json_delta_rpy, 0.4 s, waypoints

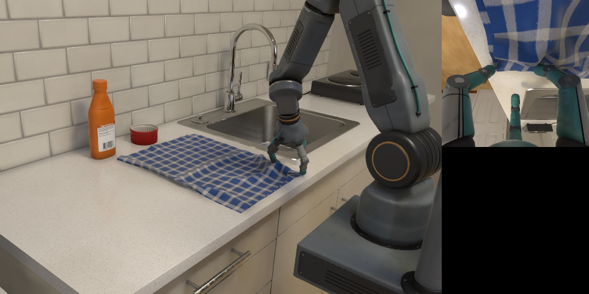R 390 -165 938, 0 -37 -93, 87 -47 18, 70, tips 0 -47 148, 40 21 147, -32 19 147. Camera -139 882 1412, 56 -74 -36, -78 -62 5

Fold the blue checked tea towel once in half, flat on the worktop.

{"arm": {"position": {"x": 0.3, "y": 0.4, "z": 22.3}, "rotation": {"roll": -0.1, "pitch": 0.0, "yaw": 0.0}, "grip": 0.42, "thumb": {"thumb_x": 0.0, "thumb_y": 8.8, "thumb_z": -1.2}, "index": {"index_x": -6.9, "index_y": -2.4, "index_z": -0.5}, "middle": {"middle_x": 0.0, "middle_y": -0.2, "middle_z": 0.7}}}
